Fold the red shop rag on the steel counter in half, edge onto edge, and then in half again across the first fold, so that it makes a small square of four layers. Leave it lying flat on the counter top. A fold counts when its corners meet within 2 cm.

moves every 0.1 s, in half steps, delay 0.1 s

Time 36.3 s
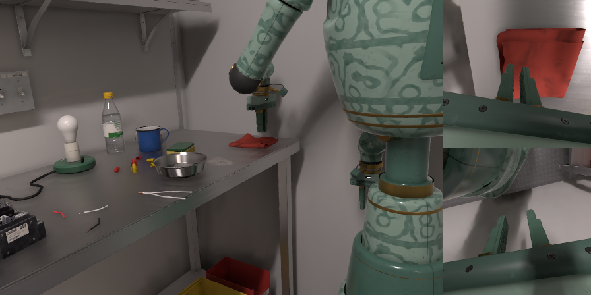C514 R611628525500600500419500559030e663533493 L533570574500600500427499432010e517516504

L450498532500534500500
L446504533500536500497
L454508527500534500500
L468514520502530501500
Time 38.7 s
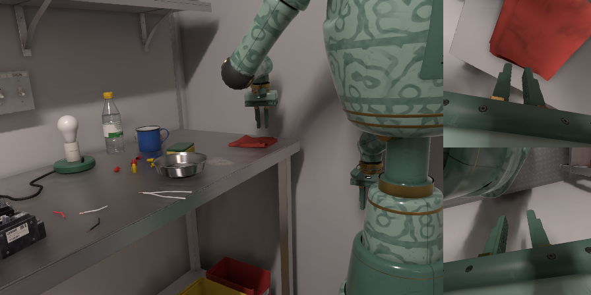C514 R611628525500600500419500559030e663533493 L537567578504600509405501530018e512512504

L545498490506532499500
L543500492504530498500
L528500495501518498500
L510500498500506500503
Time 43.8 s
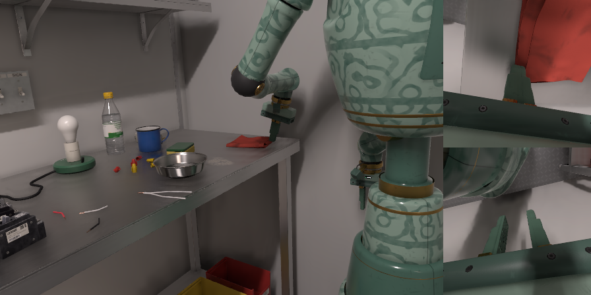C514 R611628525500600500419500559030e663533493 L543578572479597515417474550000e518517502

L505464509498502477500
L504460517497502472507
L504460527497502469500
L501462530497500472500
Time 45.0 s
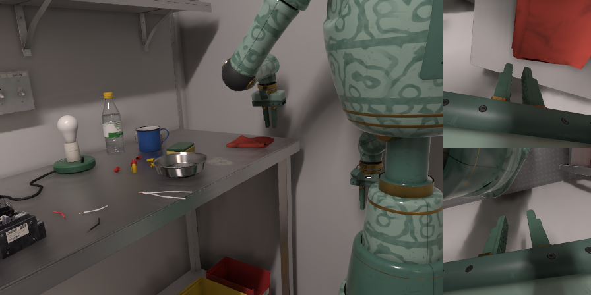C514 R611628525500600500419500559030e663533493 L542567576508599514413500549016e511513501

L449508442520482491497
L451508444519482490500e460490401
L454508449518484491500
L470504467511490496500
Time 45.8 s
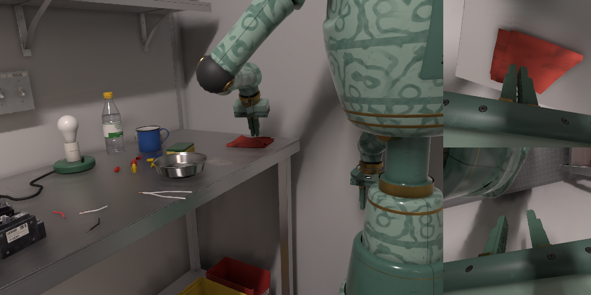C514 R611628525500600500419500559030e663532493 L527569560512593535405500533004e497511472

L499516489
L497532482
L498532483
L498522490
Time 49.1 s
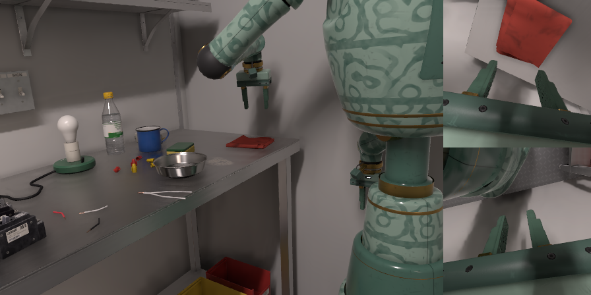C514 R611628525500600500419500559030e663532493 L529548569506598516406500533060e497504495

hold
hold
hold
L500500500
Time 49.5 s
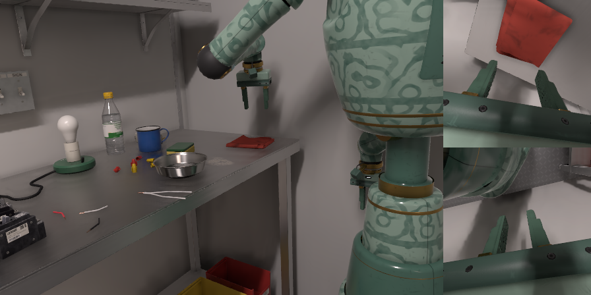C514 R611628525500600500419500559030e663532493 L529548569506598516406500533060e497504495

hold
hold
hold
hold
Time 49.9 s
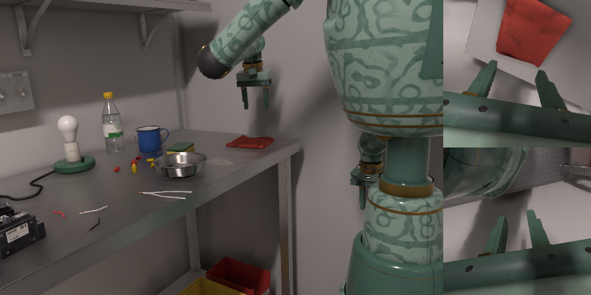C514 R611628525500600500419500559030e663532493 L529548569506598516406500533060e497504495

done
